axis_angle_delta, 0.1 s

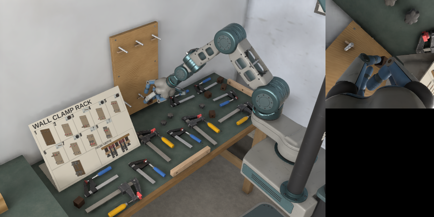R 742 212 129, 56 32 -77, -29 94 19, 23, tips 0 -8 157, -23 0 98, 0 34 163, -41 0 157. Base. Camera -412 940 1119, 65 -45 -61, -57 -82 0

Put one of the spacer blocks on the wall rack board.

position: 0.1 0.0 0.0; gripper: 0.8; thumb: 0.0 0.6 -0.3; index: 0.0 0.0 0.0; middle: 0.0 -1.1 -0.3; ring: 0.0 0.0 0.0
